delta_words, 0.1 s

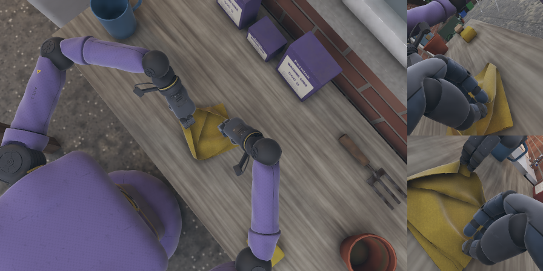R 72 998 135, -1 100 0, -63 -1 78, 4, tips 17 31 106, 26 51 106, 7 51 106. L -65 979 183, 11 98 -14, -60 18 78, 0, tips 17 -33 105, 26 -46 106, 7 -46 106. Camera 1041, -1 99 13, 100 1 0

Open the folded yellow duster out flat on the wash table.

R right 7 down 4 near 11 tipaway 1 ccw 2 tipleft 1 close 3t500504500i500496500m500496500 L right 0t500495499i500505498m500502499
